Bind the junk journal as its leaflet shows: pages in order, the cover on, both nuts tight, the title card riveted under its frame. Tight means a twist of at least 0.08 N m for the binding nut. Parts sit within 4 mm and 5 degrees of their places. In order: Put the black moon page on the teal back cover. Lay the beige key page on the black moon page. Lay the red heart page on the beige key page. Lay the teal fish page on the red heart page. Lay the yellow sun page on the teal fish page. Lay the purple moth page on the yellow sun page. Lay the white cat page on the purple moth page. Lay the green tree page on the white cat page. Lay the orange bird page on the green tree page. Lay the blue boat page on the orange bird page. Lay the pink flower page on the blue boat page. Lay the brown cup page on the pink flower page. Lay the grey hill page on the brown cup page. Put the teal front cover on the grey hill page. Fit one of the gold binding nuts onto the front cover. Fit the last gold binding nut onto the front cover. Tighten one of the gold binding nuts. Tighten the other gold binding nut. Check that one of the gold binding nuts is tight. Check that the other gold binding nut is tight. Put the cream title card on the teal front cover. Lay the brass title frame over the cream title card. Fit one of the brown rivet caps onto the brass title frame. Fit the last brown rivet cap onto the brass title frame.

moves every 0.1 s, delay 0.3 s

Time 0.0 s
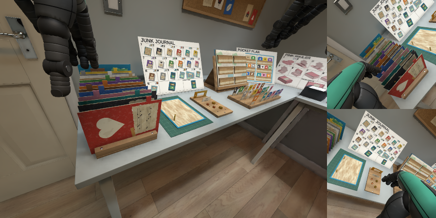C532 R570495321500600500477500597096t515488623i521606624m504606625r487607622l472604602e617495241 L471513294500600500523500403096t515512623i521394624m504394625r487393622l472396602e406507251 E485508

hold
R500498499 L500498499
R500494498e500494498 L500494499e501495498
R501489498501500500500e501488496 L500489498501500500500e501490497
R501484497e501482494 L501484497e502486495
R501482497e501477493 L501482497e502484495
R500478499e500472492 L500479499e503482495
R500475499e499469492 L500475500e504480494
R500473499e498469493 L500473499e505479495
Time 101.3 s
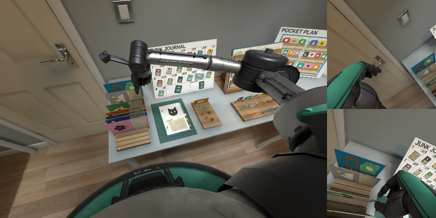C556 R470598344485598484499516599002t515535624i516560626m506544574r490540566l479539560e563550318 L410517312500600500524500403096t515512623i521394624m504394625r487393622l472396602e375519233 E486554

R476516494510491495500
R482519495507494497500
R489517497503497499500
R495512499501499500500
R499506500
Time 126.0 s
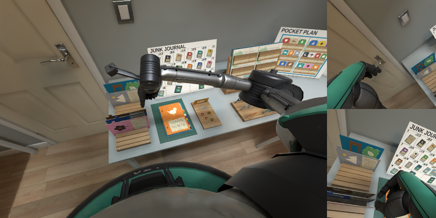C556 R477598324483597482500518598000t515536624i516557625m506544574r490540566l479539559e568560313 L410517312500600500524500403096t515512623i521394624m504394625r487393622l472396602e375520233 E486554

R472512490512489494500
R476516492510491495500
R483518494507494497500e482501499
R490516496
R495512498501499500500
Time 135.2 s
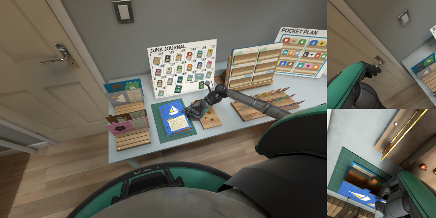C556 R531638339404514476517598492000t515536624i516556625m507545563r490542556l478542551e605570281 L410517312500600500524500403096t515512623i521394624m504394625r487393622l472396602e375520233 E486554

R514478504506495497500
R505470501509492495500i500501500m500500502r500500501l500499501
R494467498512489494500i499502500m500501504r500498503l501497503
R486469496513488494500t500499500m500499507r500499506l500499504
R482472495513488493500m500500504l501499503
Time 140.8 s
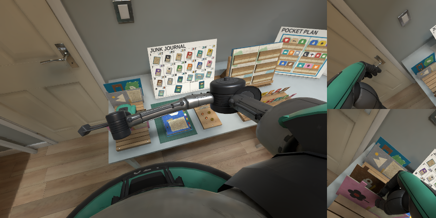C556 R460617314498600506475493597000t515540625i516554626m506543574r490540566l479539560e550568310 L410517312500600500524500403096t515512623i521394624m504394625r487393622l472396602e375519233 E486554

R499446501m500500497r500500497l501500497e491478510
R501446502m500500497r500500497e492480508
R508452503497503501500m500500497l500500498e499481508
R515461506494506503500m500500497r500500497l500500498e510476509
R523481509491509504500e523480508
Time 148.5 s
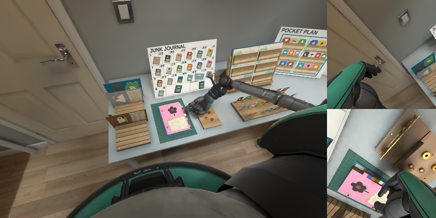C556 R535628341409527470528596503003t515534624i516560626m507543573r490541566l478539559e610559284 L410517312500600500524500403096t515512623i521394624m504394625r487393622l472396602e375519233 E486554

R477476497512488494500
R474477497512488494500
R472478496513487493500
R472479495513487493500
R473480495512488494500
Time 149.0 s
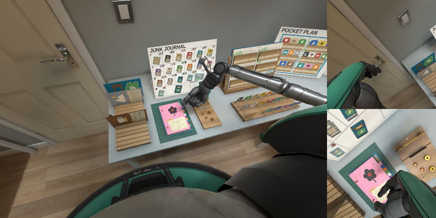C556 R526615339420544460534589530003t515534624i516560626m507543574r490541566l479539559e611555286 L410517312500600500524500403096t515512623i521394624m504394625r487393622l472396602e375519233 E486554

R473480494512488494500
R473481494513488494500e485500516
R472483494513488494500e483500517
R472485494513487494500
R472488494512487494500
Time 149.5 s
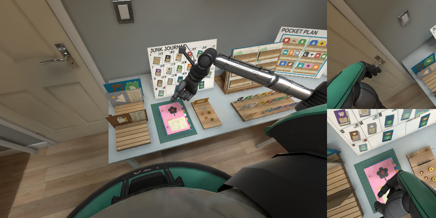C556 R512605337437564456534574558003t515534624i516560626m507543574r490541566l479539559e605557293 L410517312500600500524500403096t515512623i521394624m504394625r487393622l472396602e375519233 E486554

R471490494512488493500
R470490494513488493500
R471491494513488494500
R472494493513488494500
R472497493513488494500
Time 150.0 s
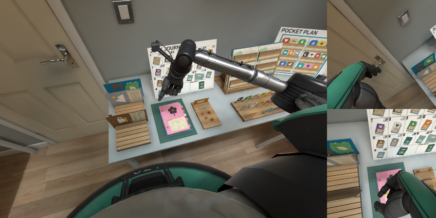C555 R497599334456580460526554580003t515534624i516560626m507543574r490541566l479539559e593558302 L410517312500600500524500403096t515512623i521394624m504394625r487393622l472396602e375520233 E486554

R472499493513487494500
R472500492512487493500
R472501493513488493500e471496512
R473503493513488494500
R474503492513488494500
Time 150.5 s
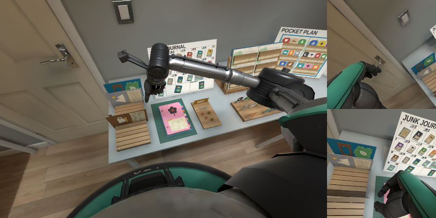C555 R483597331474593473510530595003t515534624i516560626m507543574r490541566l479539559e578559310 L410517312500600500524500403096t515512623i521394624m504394625r487393622l472396602e375520233 E486554

R473503492513488494500
R472505492513488494500
R471509491512488494500
R473514492511489495500
R478518494508492496500e478501499
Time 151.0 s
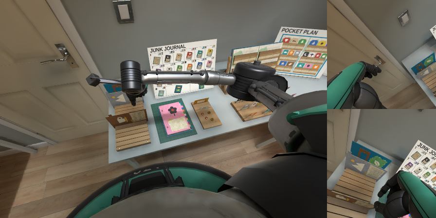C556 R469599328491599492490507599003t515534624i516560626m507543574r490541566l479539559e562558315 L410517312500600500524500403096t515512623i521394624m504394625r487393622l472396602e375519233 E486554

R486519496505495498500e486502498
R493515498e493504498
R497510499
hold
hold
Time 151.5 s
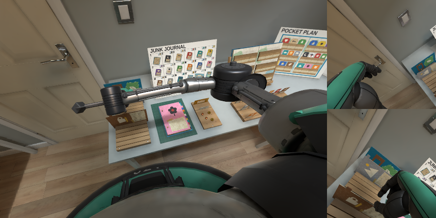C555 R458607325499600506475494597003t515534624i516560626m507543574r490541566l479539559e549558315 L410517312500600500524500403096t515512623i521394624m504394625r487393622l472396602e375520233 E486554

hold
R501505499
R501510498
R501513498
R501513498501500500500
R501512498
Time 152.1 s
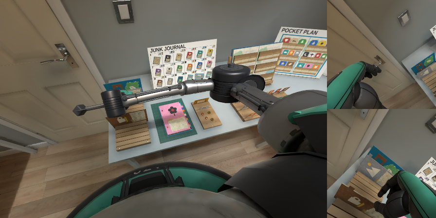C556 R457610325498600506475494597003t515534624i516560626m507543574r490541566l479539559e548560315 L410517312500600500524500403096t515512623i521394624m504394625r487393622l472396602e375519233 E486554

R501509499
R500506499
R500504500
R500502500
hold
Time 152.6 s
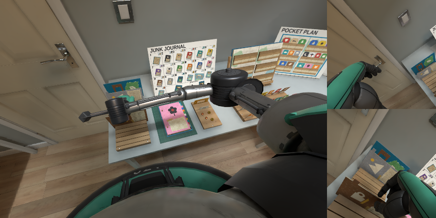C556 R457616324498600507475493597003t515534624i516560626m507543574r490541566l479539559e549563313 L410517312500600500524500403096t515512623i521394624m504394625r487393622l472396602e375519233 E486554

Rt500502500i500497500
Rt499504500i500495500
Rt500504500i501494500
Rt500504500i501494500
R501498500t500504500i501495499
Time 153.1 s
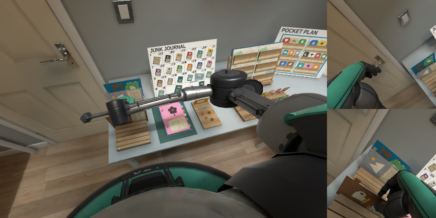C556 R457617324498600507475493597001t515535624i516558626m507543574r490541566l479539559e549563313 L410517312500600500524500403096t515512623i521394624m504394625r487393622l472396602e375519233 E486554

R501487500t500504500i500499499
R500474500t500501500i500497499e500488506
R500460499t500505498i501492498m500500499r500500499l500500499e499482508
R500450499t501508497i502488497m500500497r500500497l500500497e498480508
R500445499i502490497e496479508
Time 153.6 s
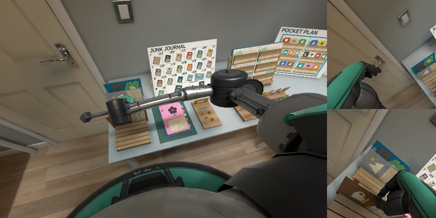C556 R458614324498600507475493597000t515540625i516554626m507543574r490541566l479539559e549561314 L410517312500600500524500403096t515512623i521394624m504394625r487393622l472396602e375519233 E486554

R501445499499500500500t501510497m500500497r500500497l501500497e495479507
R506450501497503501500i501491497m500500497r500500497e500484505
R514459504494506503500m500500497r500500497l501501498e509488504
R523479507490509504500m500500497r500500497l500500498
R529497509488511506500
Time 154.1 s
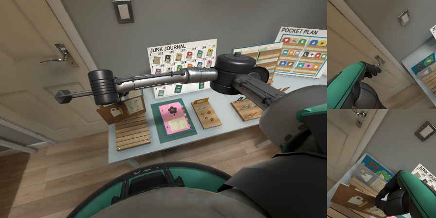C556 R458589324498600507475493597000t515539625i517551626m507544571r490541563l479540556e548552317 L410517312500600500524500403096t515512623i521394624m504394625r487393622l472396602e375519233 E486554

R532506510487512506500m500500497r500501497l500500498
R532508510487513506500
R531508509487513506500t502510497m500500497r500501498l500501498
R530508508487512507500e534508490
R530507507487512507500m500501498r500501498l500501499
